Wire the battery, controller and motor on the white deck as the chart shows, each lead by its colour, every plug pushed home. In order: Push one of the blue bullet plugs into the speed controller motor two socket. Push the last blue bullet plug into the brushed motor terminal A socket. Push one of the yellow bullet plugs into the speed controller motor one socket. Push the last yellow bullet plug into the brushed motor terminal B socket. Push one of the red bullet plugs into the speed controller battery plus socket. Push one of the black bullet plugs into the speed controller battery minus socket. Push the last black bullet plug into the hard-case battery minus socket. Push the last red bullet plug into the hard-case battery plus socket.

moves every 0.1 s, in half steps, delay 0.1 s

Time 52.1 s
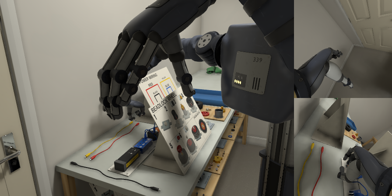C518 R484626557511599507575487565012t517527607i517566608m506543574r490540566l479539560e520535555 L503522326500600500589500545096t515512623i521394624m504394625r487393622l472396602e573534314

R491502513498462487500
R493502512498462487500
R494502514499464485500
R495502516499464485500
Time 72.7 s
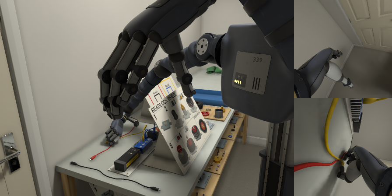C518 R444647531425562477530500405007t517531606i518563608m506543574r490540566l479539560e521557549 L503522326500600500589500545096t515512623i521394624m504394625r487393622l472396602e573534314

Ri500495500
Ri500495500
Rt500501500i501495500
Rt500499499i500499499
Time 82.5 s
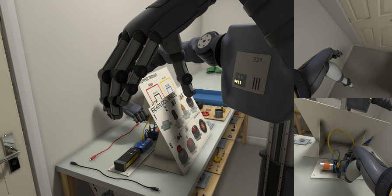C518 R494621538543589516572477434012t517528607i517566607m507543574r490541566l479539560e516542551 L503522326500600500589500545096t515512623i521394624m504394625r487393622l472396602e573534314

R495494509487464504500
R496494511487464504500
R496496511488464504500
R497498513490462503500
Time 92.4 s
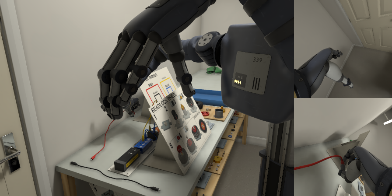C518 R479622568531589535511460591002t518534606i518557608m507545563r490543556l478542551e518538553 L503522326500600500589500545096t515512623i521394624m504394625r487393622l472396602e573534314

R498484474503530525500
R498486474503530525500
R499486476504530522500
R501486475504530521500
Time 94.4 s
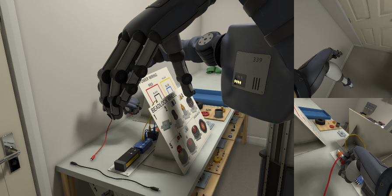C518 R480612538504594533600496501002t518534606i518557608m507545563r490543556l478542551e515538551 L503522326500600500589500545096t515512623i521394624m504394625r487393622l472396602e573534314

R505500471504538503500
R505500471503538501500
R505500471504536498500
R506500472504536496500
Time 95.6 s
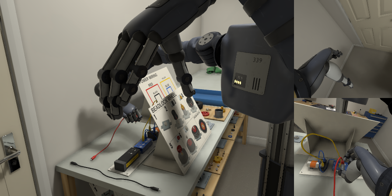C518 R485614519536589526570493428002t518534606i518557608m507545563r490543556l478542551e513541549 L503522326500600500589500545096t515512623i521394624m504394625r487393622l472396602e572534314

R509518478505536491500
R507522479505536488500
R508522480505536488500
R507528483507536488500
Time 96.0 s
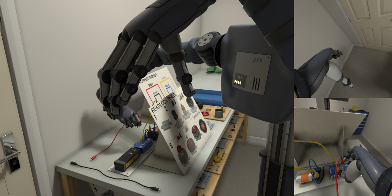C518 R488619514551584517544491411002t518534606i518557608m507545563r490543556l478542551e513543548 L503522326500600500589500545096t515512623i521394624m504394625r487393622l472396602e572534314

R506532486507534488500
R505540487508534489500
R502542490508534489500
R504542494505526493500i502492495
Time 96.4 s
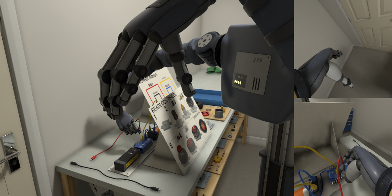C518 R489626511561579509522494403002t518534606i518557608m507545563r490543556l478542551e513546548 L503522326500600500589500545096t515512623i521394624m504394625r487393622l472396602e572534314

R504538498504516498500i501493496
R502528499
R500516500
R500506500
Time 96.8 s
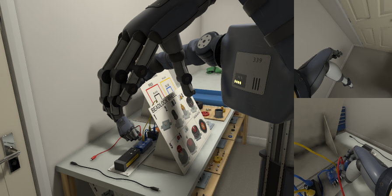C518 R490633510563578504512495401002t518534606i518557608m507545563r490543556l478542551e512550546 L503522326500600500589500545096t515512623i521394624m504394625r487393622l472396602e572534314

R500502500
hold
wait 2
R500502500502500499500
R500504500
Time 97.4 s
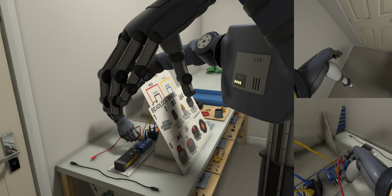C518 R490633510563578505512496401002t518534606i518557608m507545563r490543556l478542551e512550546 L503522326500600500589500545096t515512623i521394624m504394625r487393622l472396602e572534314

R500508500502500499500
R500512500
R502514499
R500512500
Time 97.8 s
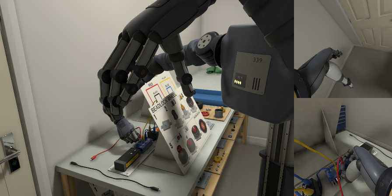C518 R490635510563577505512497401002t518534606i518557608m507545563r490543556l478542551e512552545 L503522326500600500589500545096t515512623i521394624m504394625r487393622l472396602e572534314

R500510500
R500510500
Rt500506497i502491494
Rt500507496i502489493
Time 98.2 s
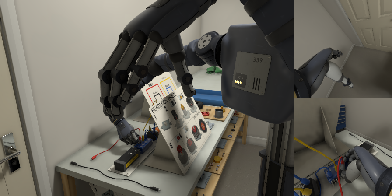C518 R489637510563577505512497401002t518534606i518557608m507545563r490543556l478542551e511553544 L504522326500600500589500545096t515512623i521394624m504394625r487393622l472396602e572534314

Rt501509495i503488492
Rt501511494i503487491
R503504501t501515492i504483489
R503508501t501516491i504482488
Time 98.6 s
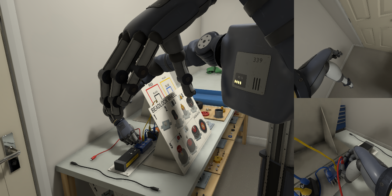C518 R489637510563577505512497401002t519534606i519557607m507545563r490543556l478542551e511553544 L504522326500600500589500545096t515512623i521394624m504394625r487393622l472396602e572534314

R503512501t501519490i505480487
R503516501
R503520501t500519489
R504520500
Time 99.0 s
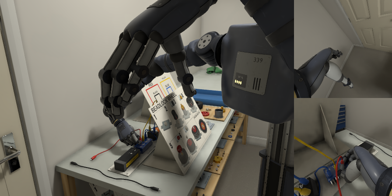C518 R489638510563577505512497401002t519534606i519556608m507545563r490543556l478542551e511554543 L504522326500600500589500545096t515512623i521394624m504394625r487393622l472396602e572534314

R504520500
Rt500520488i504481487
hold
R505518502
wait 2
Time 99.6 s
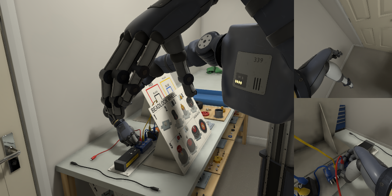C518 R489639510563578505512496401002t520534606i519556607m507545563r490543556l478542551e511555543 L504522325500600500589500545096t515512623i521394624m504394625r487393622l472396602e572535314

R505510502
R505504502
R505498502
R505496502
R504496500
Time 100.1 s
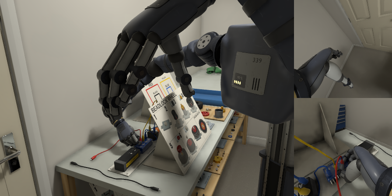C518 R489639510563577505512497401002t520534606i519556608m507545563r490543556l478542551e511554543 L503522326500600500589500545096t515512623i521394624m504394625r487393622l472396602e572535314

R504496500
hold
hold
Rt501515492i503484490
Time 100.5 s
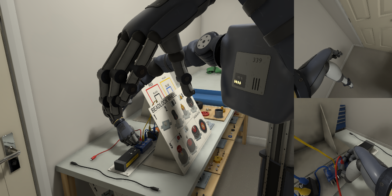C518 R490638510563577505512497401001t519534607i519556608m507545563r490543556l478542551e511554544 L503522326500600500589500545096t515512623i521394624m504394625r487393622l472396602e572534314

Rt500505497i501494497
R499494498t500499500i500501500
R495488498499500503500t500498500i500502500
R487482497498500505500t501496501i500504499
R478476495500500509500t500495501i499504500
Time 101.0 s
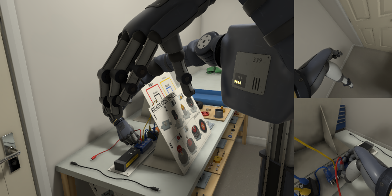C518 R489637510562578505512496401004t519533607i519558609m507545563r490543556l478542551e511553544 L503522326500600500589500545096t515512623i521394624m504394625r487393622l472396602e572534314

R462472490498498519500t499495501i499508500m500499505r500500503l501498502
R446468486495498531500t499497499i499506500m500499506r500499504l500499503
R442470482494498537500t499499499m500500506r500498507l501498506
R442476482492500538500m500500506r500499504l500499504
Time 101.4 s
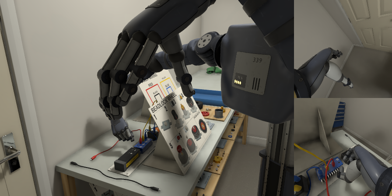C518 R479631507548587504514496401012t518527607i518565608m507544568r490542559l478541553e512549546 L503522326500600500589500545096t515512623i521394624m504394625r487393622l472396602e572534314

R442482482492502538500m500500505r500500504
R440484483492504538500m500499504r500500502l500500502
R439488481494504537500r500500502
R441492480494506537500r500500502
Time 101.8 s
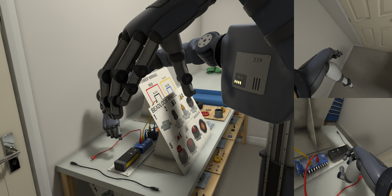C518 R464627503519598498513495401012t518527607i518566608m507543573r490541564l478540558e513545548 L503522326500600500589500545096t515512623i521394624m504394625r487393622l472396602e572534314

R443494479494508538500r500500502l501500501
R444496481494508538500l501500501
R444500481494510537500m500500501r500499501
R443502479495512536500l500500501
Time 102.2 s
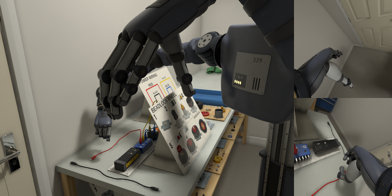C518 R452627499495600494510494401012t518527607i518566608m507543574r490541566l479539559e514544549 L503522326500600500589500545096t515512623i521394624m504394625r487393622l472396602e572534314

R445504478498514537500
R445506478498514537500
R447510479500516536500
R448512477500518536500
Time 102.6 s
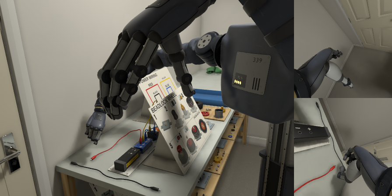C518 R438628494469595494501494400012t518527607i518566608m507543574r490540566l478539559e514545549 L503522326500600500589500545096t515512623i521394624m504394625r487393622l472396602e572534314

R450514476502518535500
R451516477503520532500
R454520478504520531500
R457524477507522532500
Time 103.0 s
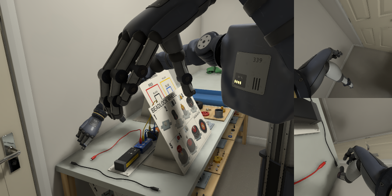C518 R426630490446584501488494401012t518527607i518566608m507543574r490540566l478539559e513549547 L503522326500600500589500545096t515512623i521394624m504394625r487393622l472396602e572534314

R462524477508522530500
R465520479509520527500e459490462
R470522484510518524500
R474526488513518522500
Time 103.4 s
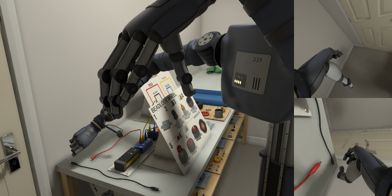C518 R417635486430569517473496404012t518527607i518566608m507543574r490540566l478539560e505551538 L503522326500600500589500545096t515512623i521394624m504394625r487393622l472396602e573534314

R480526492511516517500
R486522494507510510500
R494516496503504505500
hold
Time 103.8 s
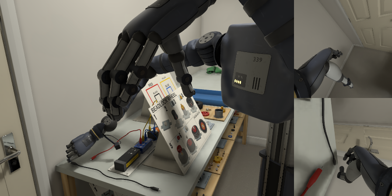C518 R413639485426562526466499406012t518527607i518566608m507543574r490540566l478539560e502554533 L503522326500600500589500545096t515512623i521394624m504394625r487393622l472396602e573534314

hold
hold
R500500500
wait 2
R498504501502500499500
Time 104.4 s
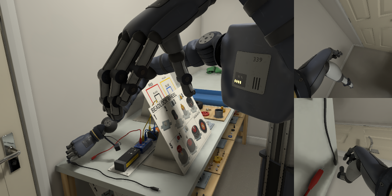C518 R413640485426562526466499406012t518527607i518566608m507543574r490540566l478539560e502555532 L503522326500600500589500545096t515512623i521394624m504394625r487393622l472396602e573534314

R496510502
R494514501
R495520503501502502500
R496524502
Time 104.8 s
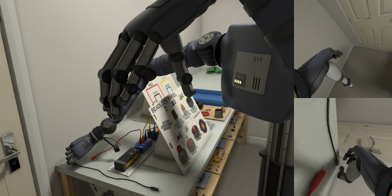C518 R412642485426562527466500406012t518527607i518566608m507543574r490540566l478539560e501556531 L503522326500600500589500545096t515512623i521394624m504394625r487393622l472396602e573534314

R498522501
R500520500
R500514500
R502510499
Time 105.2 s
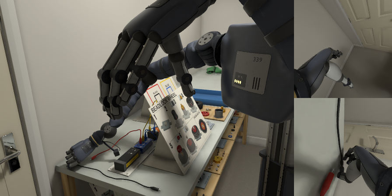C518 R412647485426561528465500406012t517528606i518566608m507543574r490540566l478539560e502561528 L503522326500600500589500545096t515512623i521394624m504394625r487393622l472396602e573534314

hold
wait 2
R500500500t501505500i501495500
hold
R500502500i500495500
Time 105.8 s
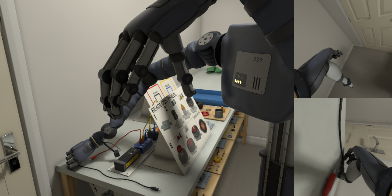C518 R412647485426561528465500406009t517530606i518564608m507543574r490540566l478539560e502561528 L504522326500600500589500545096t515512623i521394624m504394625r487393622l472396602e573534314

Ri500495500
Ri500495500
Rt500502500i501495500
Rt500503500i501495500
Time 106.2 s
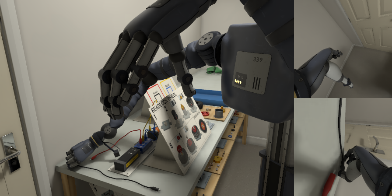C518 R412647485426561528465500406003t518533606i518559608m507543574r490540566l478539560e502561528 L504522326500600500589500545096t515512623i521394624m504394625r487393622l472396602e573534314

Rt500501500i500499499
Rt501502498i501496497m500500499r500500499l500500499
Rt501506496i501493495m500500497r500500497l500500497
Rt501509495i502490494l501500497
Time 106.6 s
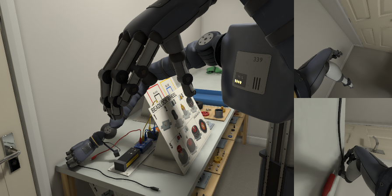C518 R412647485426561528465500406002t517534606i518558608m507543574r490540566l478539559e502561528 L504522326500600500589500545096t515512623i521394624m504394625r487393622l472396602e573534314

Ri502491496m500500497r500500497
Rt501509496i502490496m500500497r500500497l501501498
Rm500500497l501501498
Ri501490495m500500497r500500497l500500498
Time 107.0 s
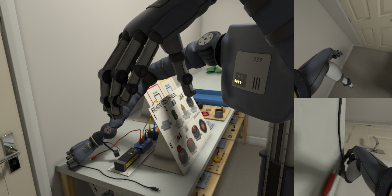C518 R412647485426561528465500406001t517534606i519557608m507543570r490540562l479540556e502561528 L504522326500600500589500545096t515512623i521394624m504394625r487393622l472396602e573534314

Rm500500497r500500497l500500498
R503498501t502512493i502488493m500500497l500500498
R505480502497496499500t502515491i503486491m500500497r500501497l500501498
R512458501492494497500t502513492i503487492m500500497l500501498
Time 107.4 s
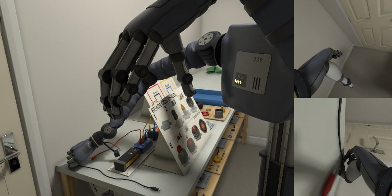C518 R412647485426561527465500406001t518534606i519557608m507544566r490540559l479540553e502560530 L503522326500600500589500545096t515512623i521394624m504394625r487393622l472396602e573534314

R521440503486490489500t501512493i502489493
R529430504481486480500t501507496i501493496m500501498r500501499l500501498
R534430505482484473500t501508495i502492495l500501499
R538436504485484470500t501510494i502490494r500501499
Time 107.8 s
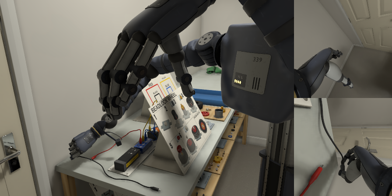C518 R416636485429569516471493404001t518534606i518557608m507544564r490541557l478541551e506553538 L503522326500600500589500545096t515512623i521394624m504394625r487393622l472396602e573534314

R538440504488484468500t501512493i502489493m500501499r500502499
R540444505490484467500t502513493i503487493e525470532
R541446506494484465500t502515492i503486492
R542452508496484464500t502516491i503485491
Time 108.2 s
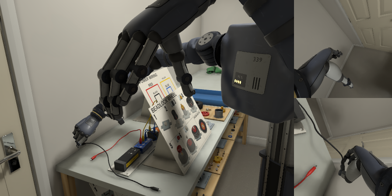C518 R425624485445584502481490402002t518534606i518557608m507545562r490543556l478542551e511545546 L503522326500600500589500545096t515512623i521394624m504394625r487393622l472396602e573534314

R539454507498486465500
R540460509500486464500
R543466510502486463500
R543468510505486464500
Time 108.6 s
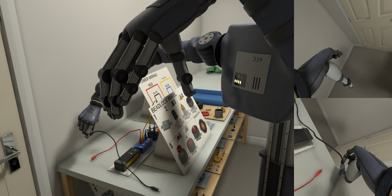C518 R435615487468595496489493401001t518534606i519556608m507545562r490543556l478542551e513540549 L503522326500600500589500545096t515512623i521394624m504394625r487393622l472396602e573534314

R544472512505486464500
R546476513505488464500
R546482513506488463500
R547486514506486463500
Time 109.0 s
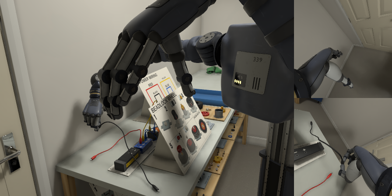C518 R445609490494600497498497400001t518534606i519556608m507545562r490543556l478542551e512538549 L503522326500600500589500545096t515512623i521394624m504394625r487393622l472396602e573534314

R550492515505486464500
R554498518505486464500
R559506520505486464500t502514492i502488492
R563512523504486467500t502515491i502486491
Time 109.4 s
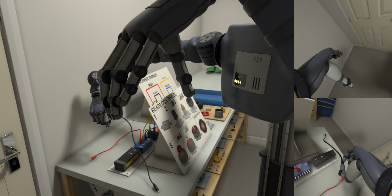C518 R457607493520598502508501400002t518534606i519556608m507545562r490543556l478542551e511538548 L503522326500600500589500545096t515512623i521394624m504394625r487393622l472396602e573534314

R568522524502486468500t502514492i502488492
R570532528501488466500t502512493i503489493
R568546529499492467500t501507496i500493496
R565560528497496468500i498494496
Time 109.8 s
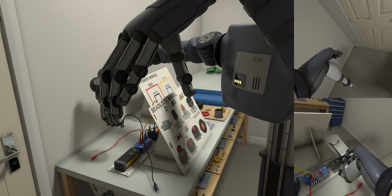C518 R472611499542590507517499402001t518535606i522556608m507545562r490543556l478542551e511540547 L503522326500600500589500545096t515512623i521394624m504394625r487393622l472396602e573534314

R554576524499502471500i496494496
R542582522502506477500
R524570513504508485500
R512550505504508494500
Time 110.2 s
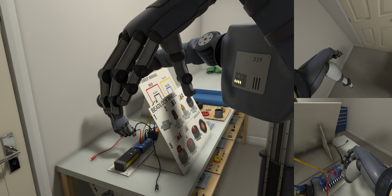C518 R485626504560580506516495401002t518534606i518557608m507545562r490543556l478542551e510547545 L503522326500600500589500545096t515512623i521394624m504394625r487393622l472396602e573534314

R502530499504504498500t501508496
R500516500t501507496
hold
R500502500
